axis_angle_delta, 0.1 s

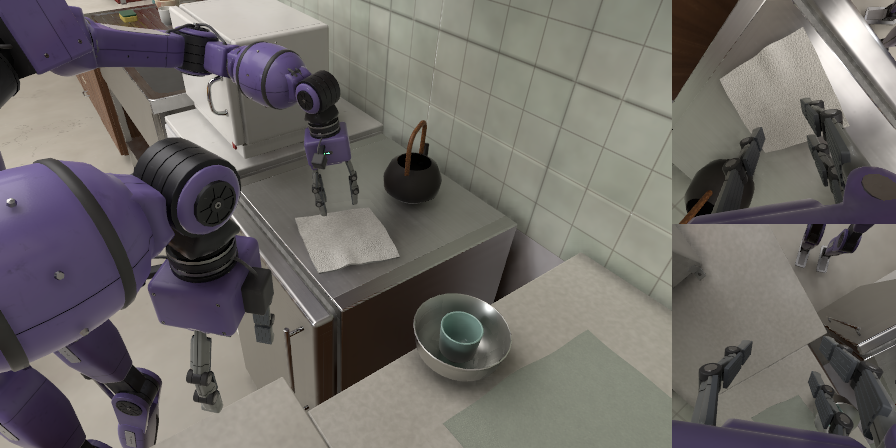R 500 -161 251, 0 0 -100, 0 100 0, 88. L 513 395 100, 17 0 -99, -96 -25 -16, 58. Camera 693 -460 728, -16 76 -63, 98 21 0

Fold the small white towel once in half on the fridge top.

right position: 0.0 0.0 0.0; rotation: 0.21 0.96 0.18 0.1
left position: 4.9 -0.2 -1.4; rotation: -0.12 0.58 0.81 9.3
